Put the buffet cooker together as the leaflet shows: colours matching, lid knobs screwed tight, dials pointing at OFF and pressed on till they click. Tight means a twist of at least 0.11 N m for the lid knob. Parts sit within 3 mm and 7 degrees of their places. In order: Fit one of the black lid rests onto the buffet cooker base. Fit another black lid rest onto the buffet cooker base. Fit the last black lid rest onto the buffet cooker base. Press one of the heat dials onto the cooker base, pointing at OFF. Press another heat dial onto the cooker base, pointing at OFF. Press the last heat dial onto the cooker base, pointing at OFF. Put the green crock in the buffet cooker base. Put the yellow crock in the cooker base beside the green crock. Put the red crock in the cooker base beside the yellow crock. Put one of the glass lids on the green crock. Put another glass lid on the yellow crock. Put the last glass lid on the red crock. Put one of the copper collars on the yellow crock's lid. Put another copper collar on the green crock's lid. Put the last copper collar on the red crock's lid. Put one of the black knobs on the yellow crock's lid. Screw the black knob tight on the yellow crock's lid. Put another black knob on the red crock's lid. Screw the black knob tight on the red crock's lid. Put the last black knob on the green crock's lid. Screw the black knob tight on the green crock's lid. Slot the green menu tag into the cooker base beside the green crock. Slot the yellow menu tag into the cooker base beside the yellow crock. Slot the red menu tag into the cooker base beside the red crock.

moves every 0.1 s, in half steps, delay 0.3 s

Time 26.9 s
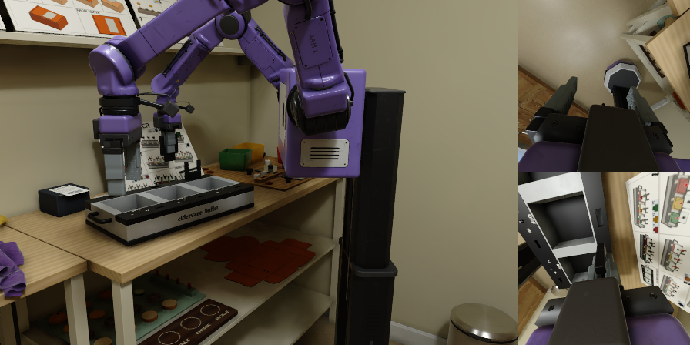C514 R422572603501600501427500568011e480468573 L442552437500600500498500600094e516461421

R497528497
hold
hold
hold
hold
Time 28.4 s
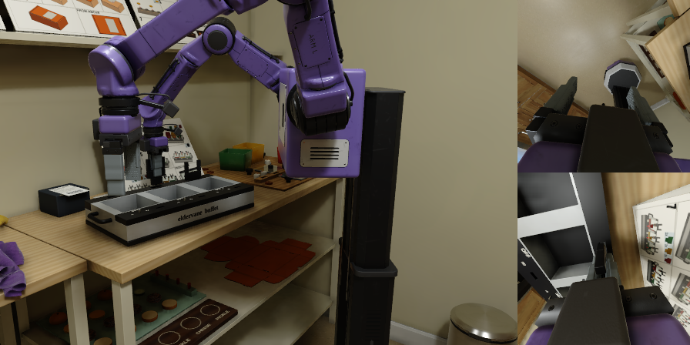C514 R416588596500600500427500568011e473476574 L442552437500600500498500600094e516461421

R500514500
R500514500
R500514500
R500514500
R500514500
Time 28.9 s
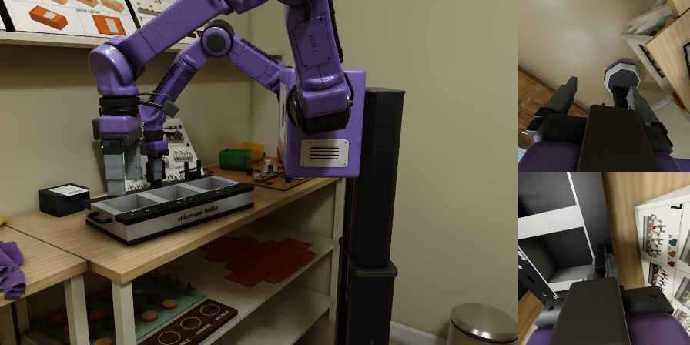C514 R416591596501600500427500568011e472478574 L442552437500600500498500600094e516461421

R502514501
R502514501
R500514500
R500514500
hold
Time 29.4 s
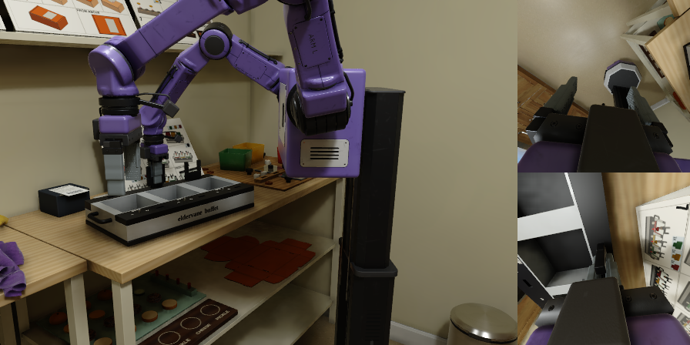C514 R416594596500600500427500568011e471479575 L442552437500600500498500600094e516461421

hold
R500500500
hold
hold
hold
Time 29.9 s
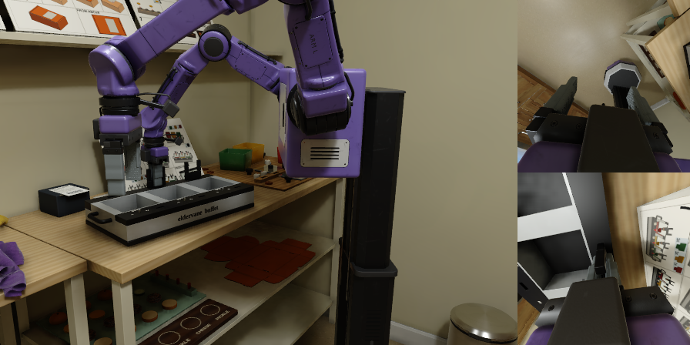C514 R416595596500600500427500568011e470480575 L442552437500600500498500600094e516461421

hold
hold
R500500500500500500515
hold
hold
hold
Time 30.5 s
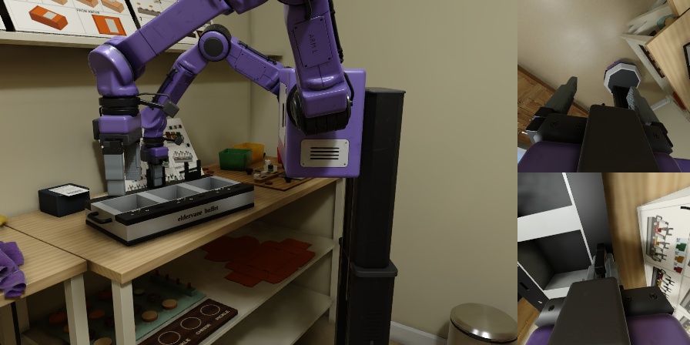C514 R416595596500600500427500568025e470480575 L442552437500600500498500600094e516461421

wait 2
R500480500
R500458500500500500505
R500438500
R502428501
R506426505
R512426513
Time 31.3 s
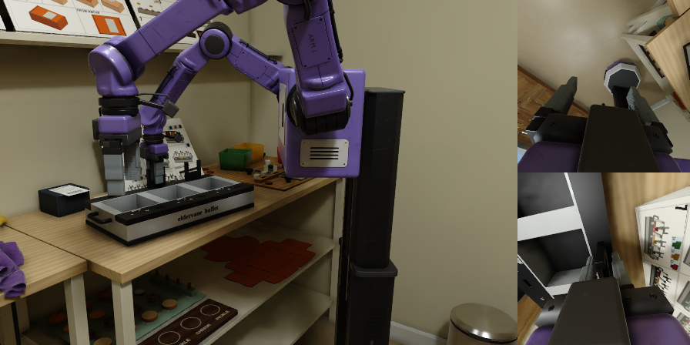C514 R416590596500600500427500568031e472477574 L442552438500600500498500600094e516461421

R537436543
R565448572498498499503e543450527
R591466600498496499500
R605478614
R610488621500496500497
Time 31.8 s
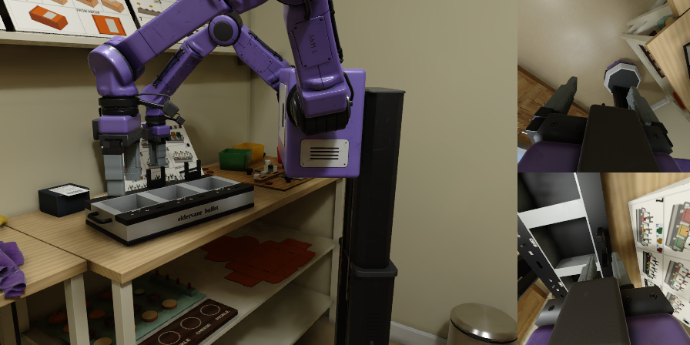C514 R421576602500600501427500568031e480467576 L442552437500600500498500600094e516461421

R611494622501496498500
R611500622501496498500e538472570
R613502624501496498500e536480571
R613504624501496498500e535484575
R613506624501494498500e538490578
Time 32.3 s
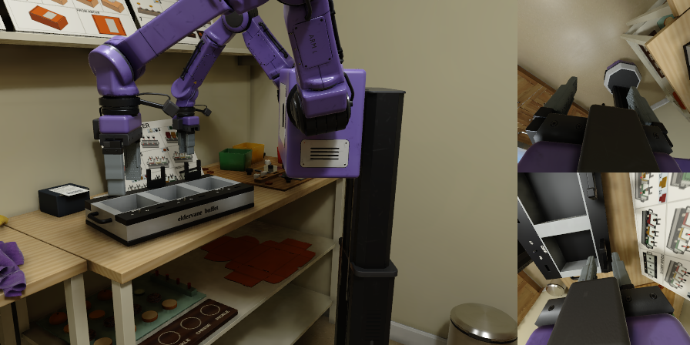C514 R443573626500600500425500566031e490458589 L442552438500600500498500600094e516461421

R613508624501494498505e539496581
R613508624e541502581
R611508625501496498500e543506582
R611510625501496498500e546512582
R613512626501496498500e531520574
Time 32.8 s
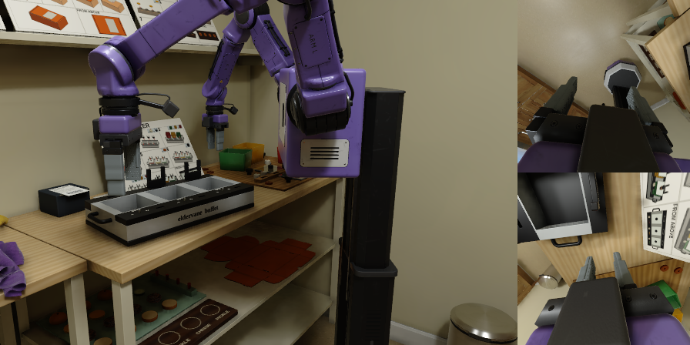C514 R466574652500600499423500563036e498456606 L442552438500600500498500600094e516461421

R614512625501496498500e515528566
R614512625503496500503e500536561
R613510626503496500500e505540565
R613512626503496500500e508548570
R613512626501496498495e513556574
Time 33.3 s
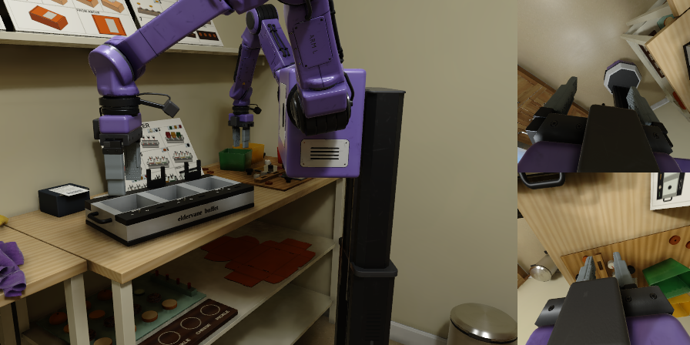C514 R489576677500600499421501561036e505460622 L442552438500600500498500600094e516461421

R613516626501496498500e518564577
R613516626503496500500e531570580
R613520626503496500500e534582580
R611522625503494500500e543592579
R606530618e541604575
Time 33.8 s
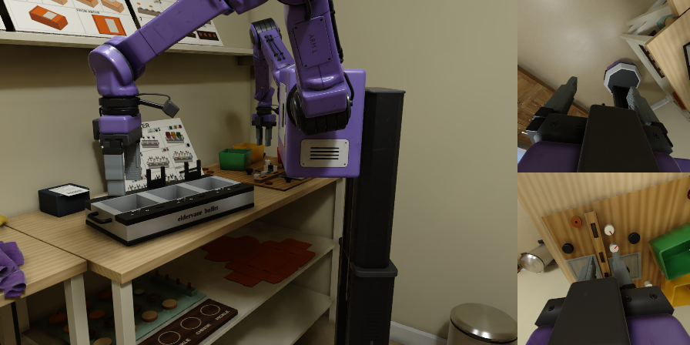C514 R512579703500600499419501559034e508472638 L442552438500600500498500600094e516461421

R594536608e547608567
R568544577
R540548548
R517534520
R506518508
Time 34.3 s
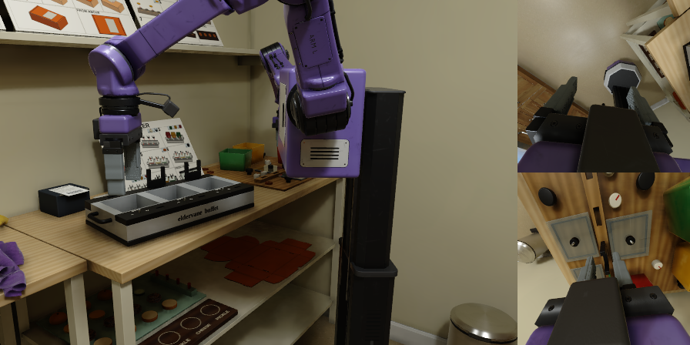C514 R533586725500600498418501557034e518493653 L442552438500600500498500600094e516461421

hold
hold
hold
hold
hold
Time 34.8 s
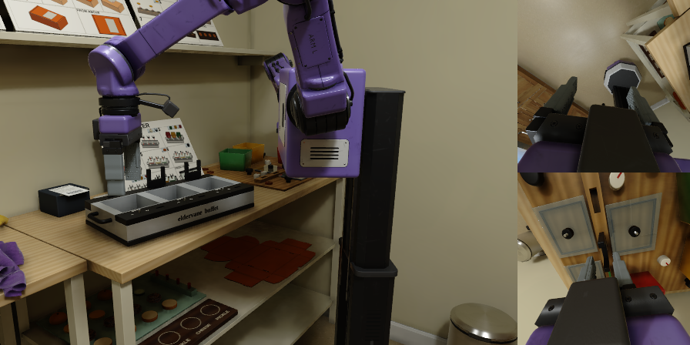C514 R535590728500600500418500557034e520498655 L442552437500600500498500600094e516461421

R497524500500498500500
R497550500
R497570500
R500570500
R500562500
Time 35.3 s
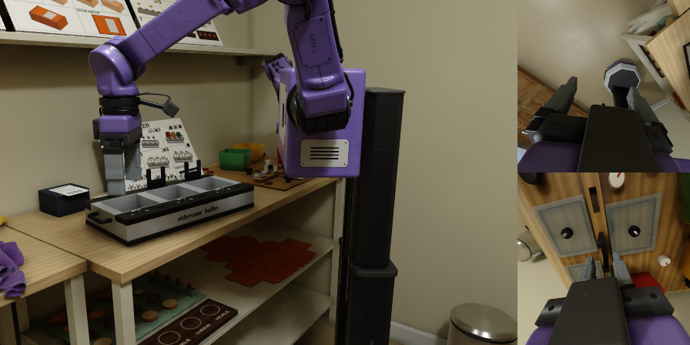C514 R535593728500600500417500556034e520499655 L442552437500600500498500600094e516461421

R500552500
R500534500503500500500
hold
hold
hold
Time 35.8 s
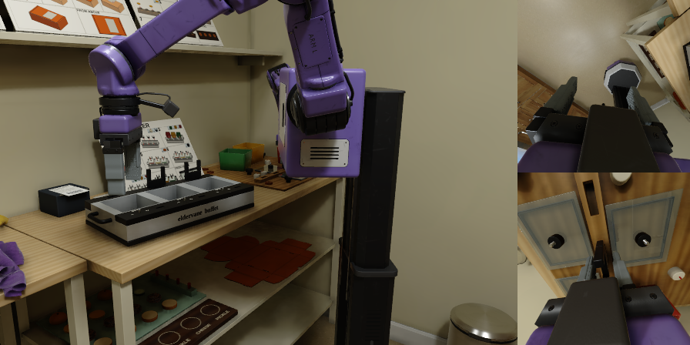C514 R535606728500600499417501556034e523508657 L442552438500600500498500600094e516461421

hold
R500500500500500500466
hold
hold
hold
hold
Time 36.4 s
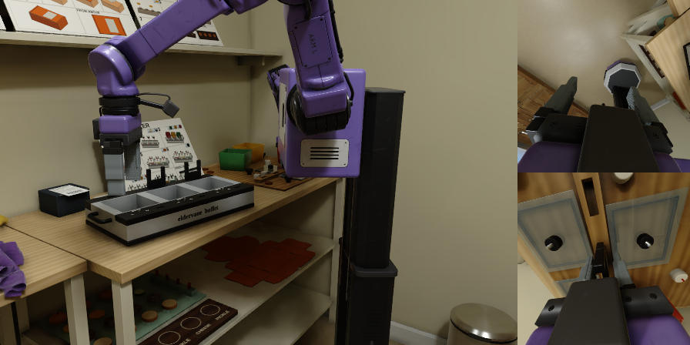C514 R535607728500600500417500556012e523508657 L442552438500600500498500600094e516461421

hold
R500480500
R500458500
R497434497
R489420488
R466412463
R443412435499502502500
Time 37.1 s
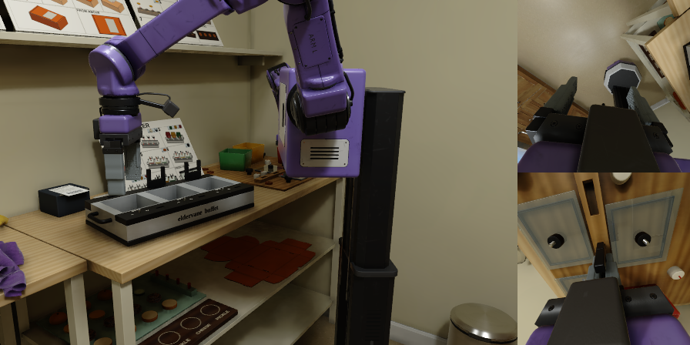C514 R535602728500600501417500556011e521504657 L442552438500600500498500600094e516461421

R418420408
R401432391497504500500
R394444382
R392454377498504499500e426418405
R390462376e430430400
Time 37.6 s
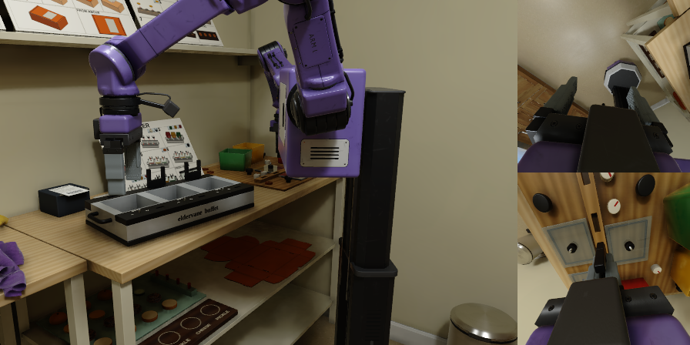C514 R523585715500600501418499557011e511483646 L442552438500600500498500600094e516461421

R390466376497504500500e436440397
R389470375497504500500
R389472375
R389476375497504500500
R389476375e459472388
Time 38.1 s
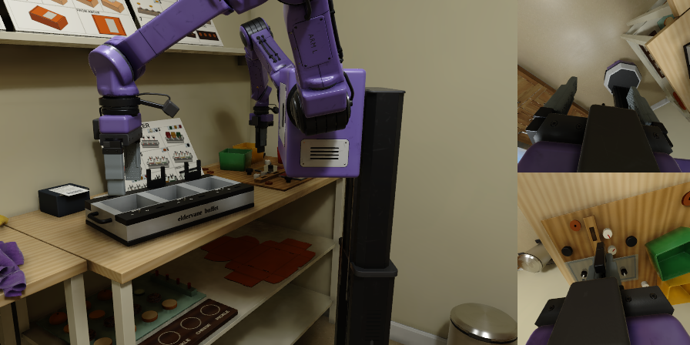C514 R500576690500600501420499559011e497467625 L442552438500600500498500600094e516461421

R389478375497504500500
R387480376
R387482374498504499500
R387482374e481498391
R387484374500504500500e484504393
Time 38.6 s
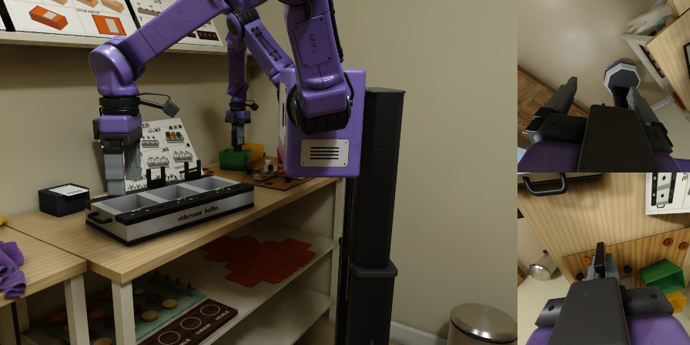C514 R477571665500600501421500561011e488461602 L442552438500600500498500600094e516461421

R387484374499504502500e488510400
R386486375e493512410
R389488375497504500500e500510426
R387490374e508502457
R387490374497504500500e510496479
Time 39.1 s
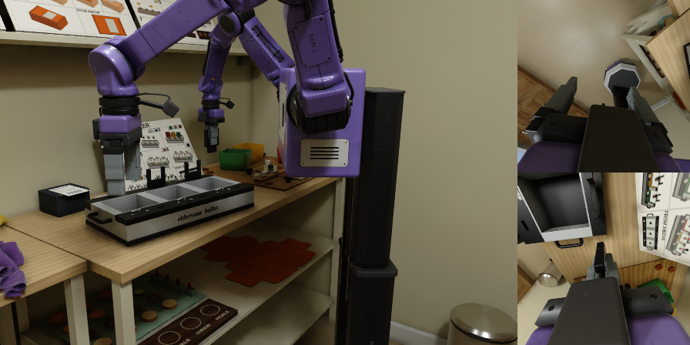C514 R454567639500600501423499564011e485462580 L442552437500600500498500600094e516461421

R386490375e505498491
R386492375499504502500e494506495
R384496374e484514500
R383500372499504502500e472522505
R383504372499504502500e462536499
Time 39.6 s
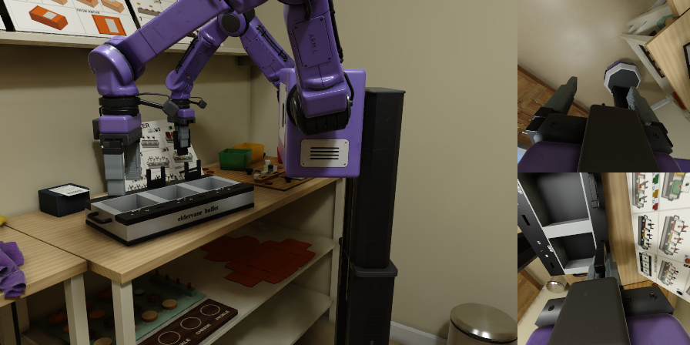C514 R431566614501600501424500565011e486463573 L442552438500600500498500600094e516461421

R384510374499504502500e454548498
R387518376499504502500e445564490
R389530378e440578493
R397550384499504502500e436594495
R409570397e437608493
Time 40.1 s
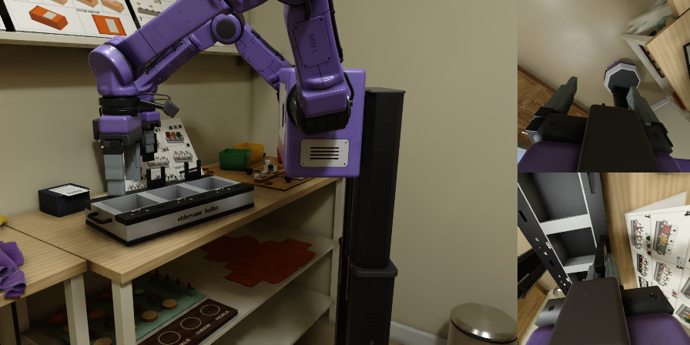C514 R407567588501600501426500567011e478471572 L442552437500600500498500600094e516461421

R435580428
R462578459
R485554484
hold
hold
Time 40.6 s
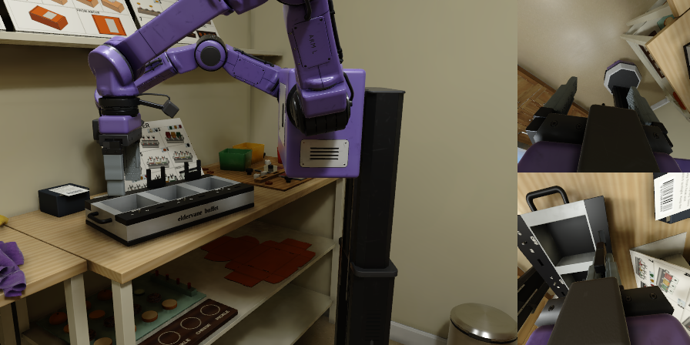C514 R390580569502600501427501569011e466490570 L442552437500600500498500600094e516461421

R500500500
hold
hold
R499502502
R500506500
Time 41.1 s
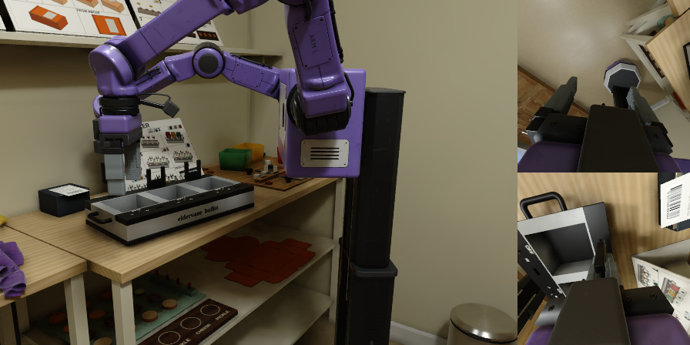C514 R390583569501600500427500569011e465493570 L442552437500600500498500600094e516461421

R500510500
R501514498
R500516500
R500516500
R500514500
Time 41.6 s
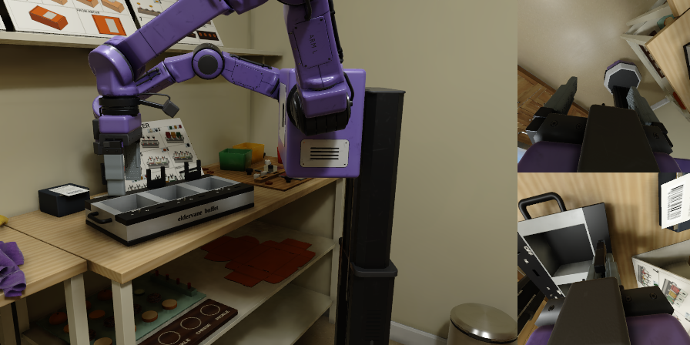C514 R389585569501600500427500569011e465494570 L442552437500600500498500600094e516461421

R500514500499500502500
R502514501
R502514501
R500514500
R500514500
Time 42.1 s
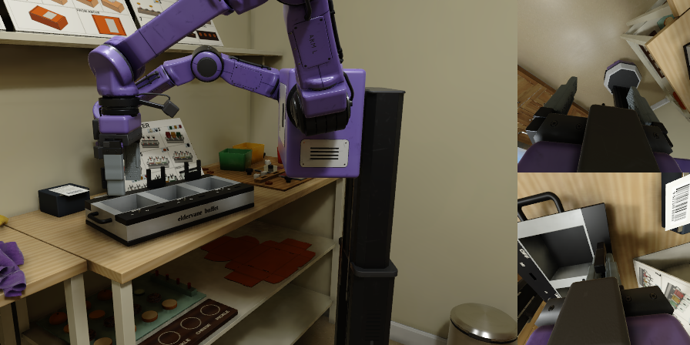C514 R389588568500600500427500569011e464495571 L442552437500600500498500600094e516461421

R500514500
R500516500
R500514500
R500514500
R500514500
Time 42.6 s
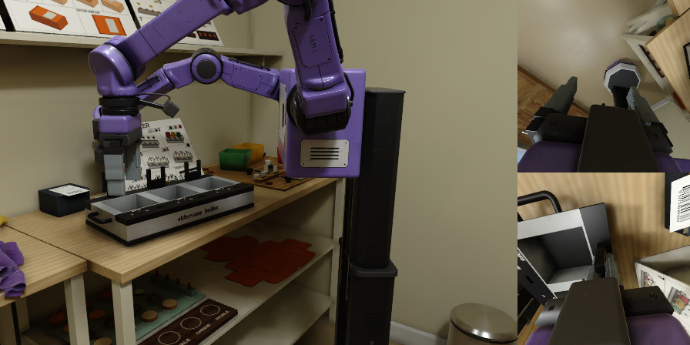C514 R389591568500600500427500569011e464497571 L442552437500600500498500600094e516461421

R500514500
R500514500
R500514500
hold
hold
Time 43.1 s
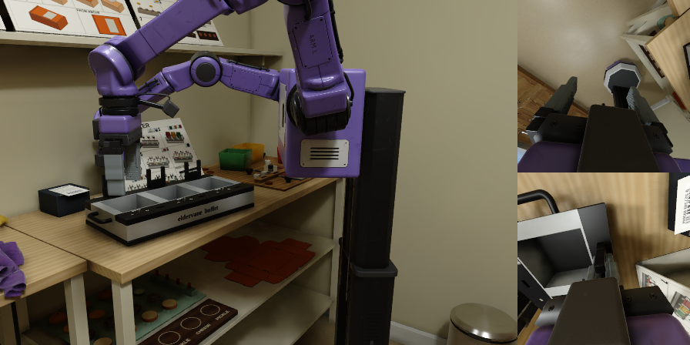C514 R389594568500600500427500569011e463499571 L442552437500600500498500600094e516461421

hold
hold
R500502500500500500515
hold
hold
hold
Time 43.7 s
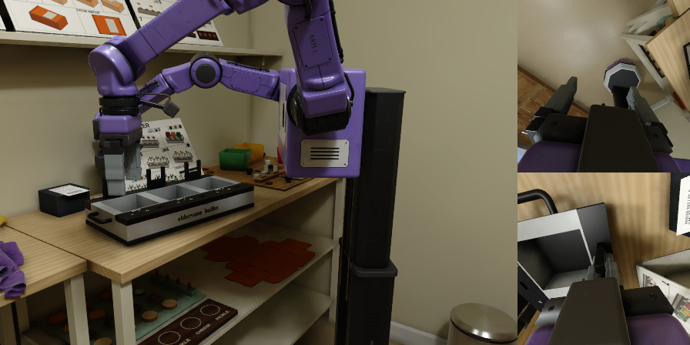C514 R389595568500600500427500569020e463500571 L442552437500600500498500600094e516461421

hold
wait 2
R500480500500500500505
R500458500500500500504
R500438500
R502428501
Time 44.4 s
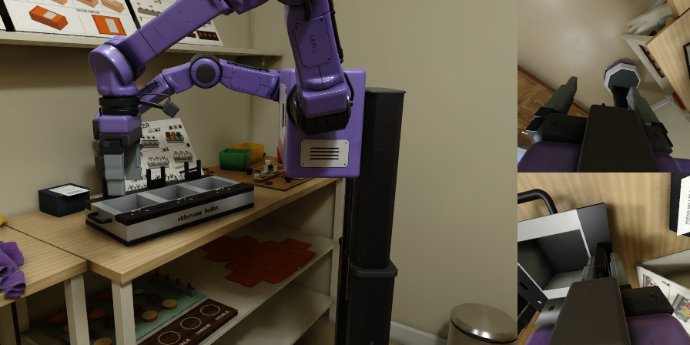C514 R389595568500600500427500569031e463500571 L442552437500600500498500600094e516461421

R505426504
R511426512500502500504
R536436541498510499500e530432502
R562448572498522499505e540416508
R587464601501532498500
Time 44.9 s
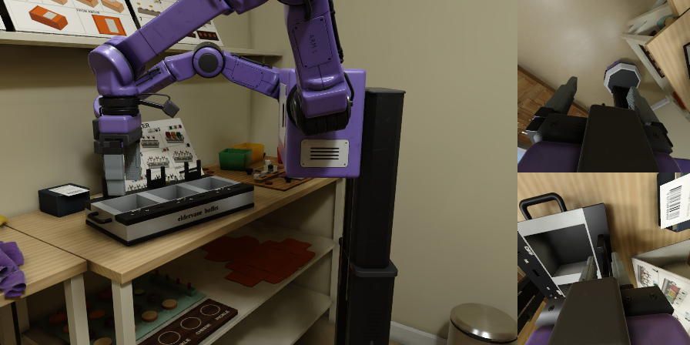C514 R390581569500600500427500569030e466490571 L442552437500600500498500600094e516461421

R601476616501538498500
R607488624501540498500
R608494625500540500504
R608500625500540500500
R610502624500540497500e538456538
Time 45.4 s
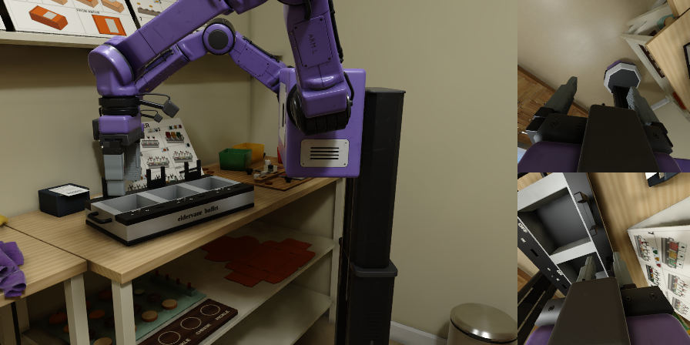C514 R406573588500600500443500582035e475473574 L442552437500600500498500600094e516461421

R610504624500542497500
R608506625500542497504
R608508625501542498500
R608508625501540498500
R608510625501540498500
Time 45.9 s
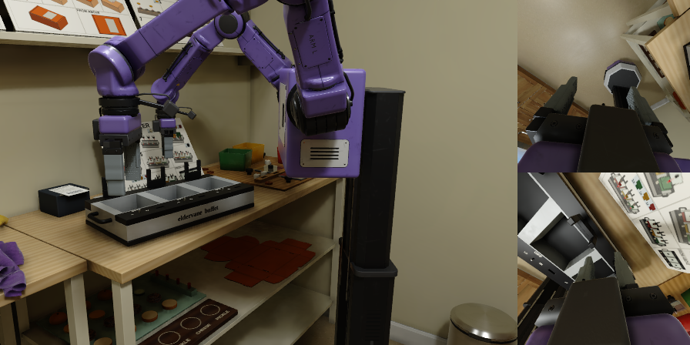C514 R428573614500600499470500595043e484463583 L442552437500600500498500600094e516461421

R608510625501540498503e520490560
R608512625501542498500e517496563
R610514624501542498500e518500565
R608516625501542498500e517506573
R608520625501540498500e517512578
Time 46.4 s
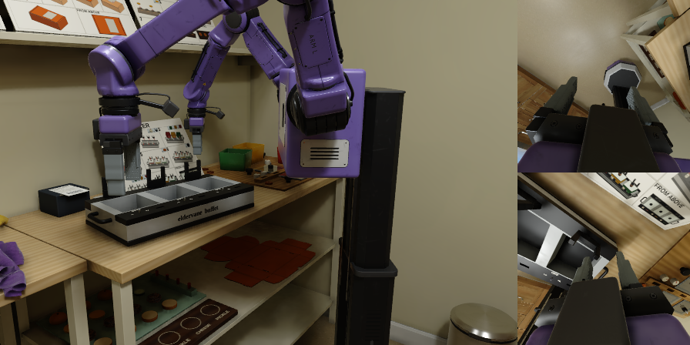C514 R451575639500600499499501600046e489459596 L442552437500600500498500600094e516461421

R608524625501540498500e517518581
R607528624503540500500e519526585
R607532624503540500500
R605538623503540500500
R604548621501540498500
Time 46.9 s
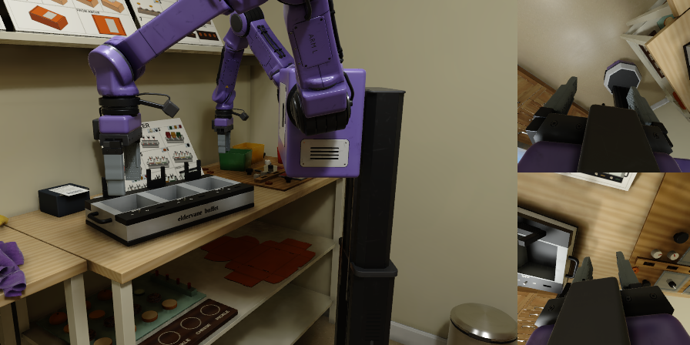C514 R473579665500600499528501596046e493462613 L442552437500600500498500600094e516461421

R601562616501538498500
R591582605501530498500
R576598589501520498500
R553598561
R529584533504504498500
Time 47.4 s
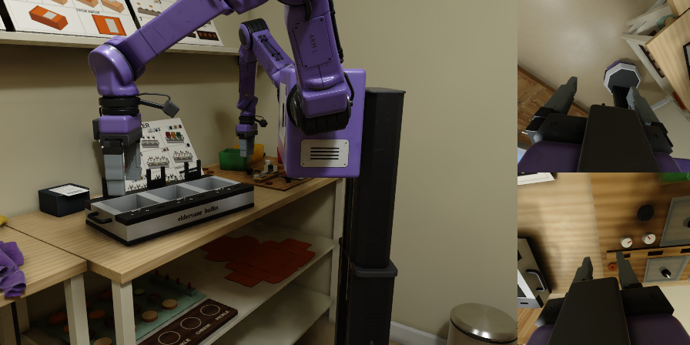C514 R494590689500600499553501585046e499473634 L442552437500600500498500600094e516461421

R509554513
R502524504
hold
hold
hold
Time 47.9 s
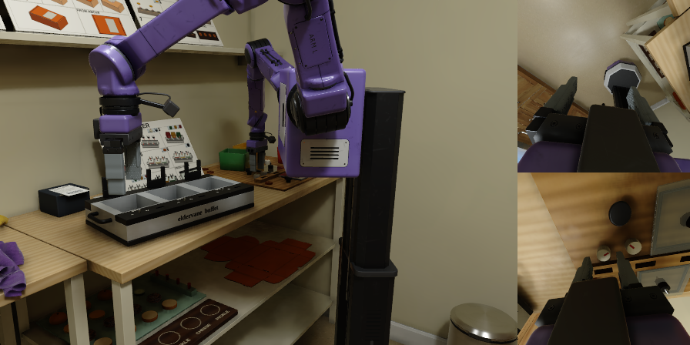C514 R501606697500600500556500583046e502485644 L442552438500600500498500600094e516461421

hold
hold
R500518500499500502500
R500534497
R501546498
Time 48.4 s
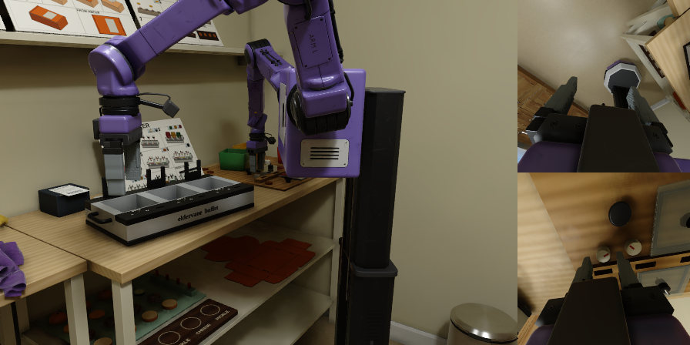C514 R501606697500600500556500583046e502485644 L442552438500600500498500600094e516461421

R501542498
R502528501
hold
hold
hold
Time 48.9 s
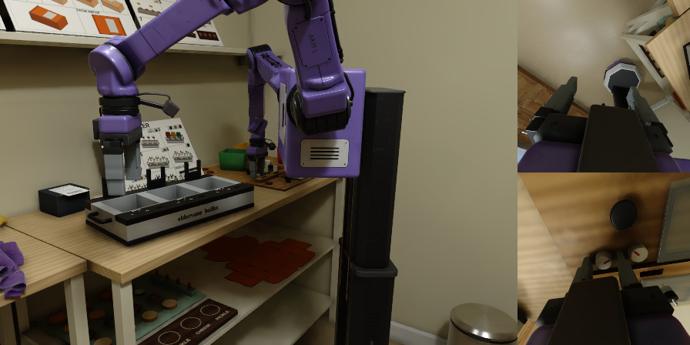C514 R501613697500600499556501583046e503490647 L442552438500600500498500600094e516461421

R501500498500502500460
R500500500500502500460
R500500500500500500466
hold
hold
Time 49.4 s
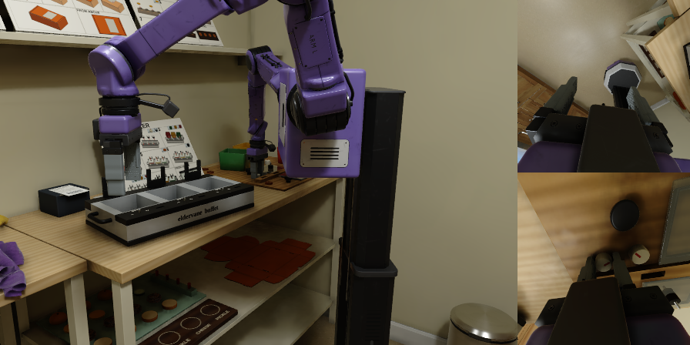C514 R501614697500600500557500582028e503491647 L442552437500600500498500600094e516461421

hold
R497474497
R492446491
R475410473500496500500e478428449
R457388449500490500500e471410427
R432386426500482500500
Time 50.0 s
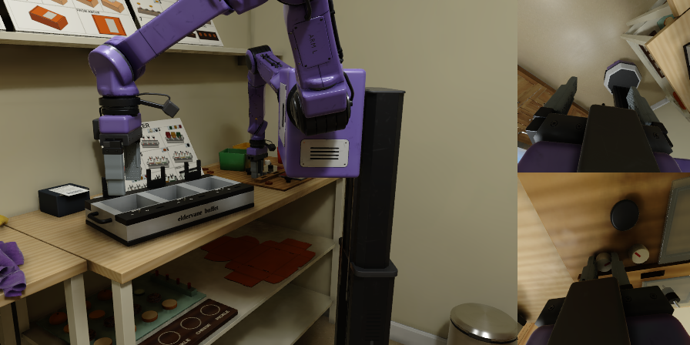C514 R500610696500600500557500582028e503488646 L442552438500600500498500600094e516461421

R417396407498476499500
R404416394498472499500
R398430385498470499500
R396444379497470500500
R397452371497470500500
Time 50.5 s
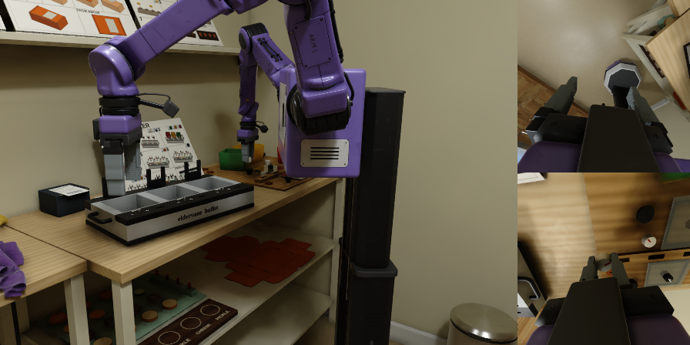C514 R487589682500600501546500589028e496470628 L442552437500600500498500600094e516461421

R402460365497468500500e480464395
R406464361498468499500
R411470355498466499500
R417474352498468499500
R424478347499466502500
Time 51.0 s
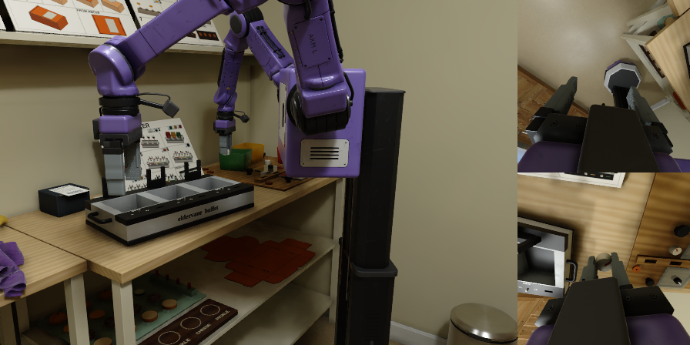C514 R466579656500600500526500597028e491461606 L442552438500600500498500600094e516461421

R431482345499468502500
R440484340497466500500e512490407
R450486338497468500500
R459490333498466499500
R468494329498466499500
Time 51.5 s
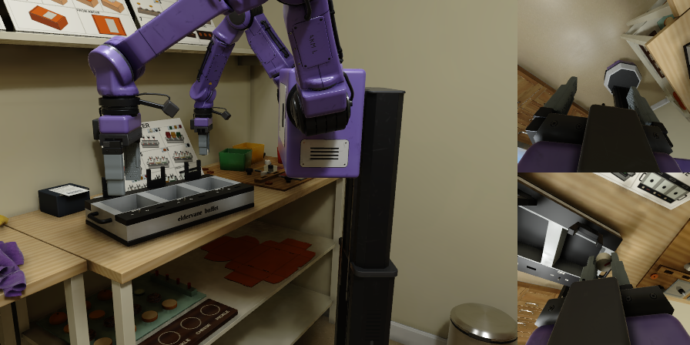C514 R450574625500600501503499600028e492457585 L442552438500600500498500600094e516461421

R479500329498466499500e527494447
R489508329497468500500e525490477
R499518330497468500500e517492493
R508530335497468500500e500500497
R513556347497472500500e477516493
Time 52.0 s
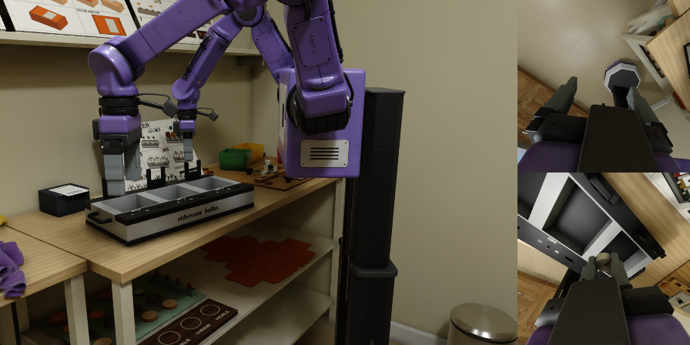C514 R444573590501600501479499598028e497456570 L442552437500600500498500600094e516461421

R517578367497480500500e455532488
R514588407497488500500e443542483
R510582445
R504556477
R502530491
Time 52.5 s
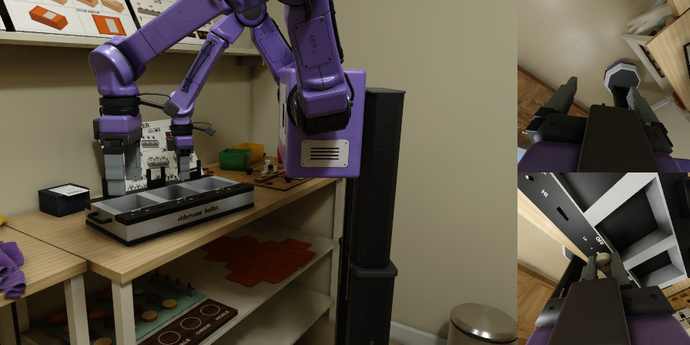C514 R446584561501600501463499593028e492460567 L442552437500600500498500600094e516461421

hold
hold
hold
hold
R500502500
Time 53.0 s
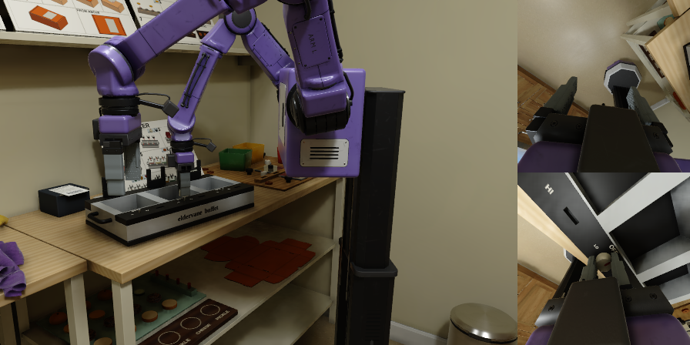C514 R447592558500600500462500592028e487464566 L442552438500600500498500600094e516461421

R502506501
R503512500
R503514500
R503514500499502502500
R503514500
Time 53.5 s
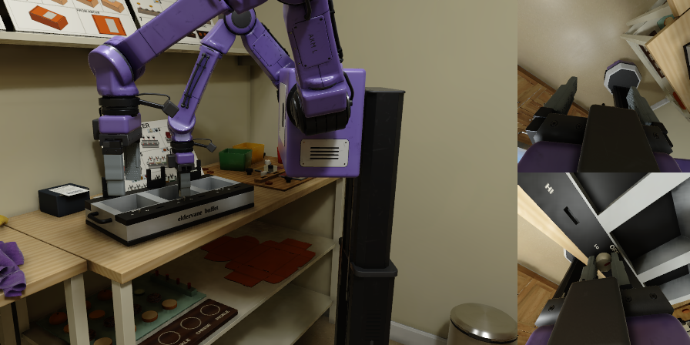C514 R447592558501600500462500592028e487464566 L442552437500600500498500600094e516461421

R503514500
R501516498
R501516498
R501516498
R501518498
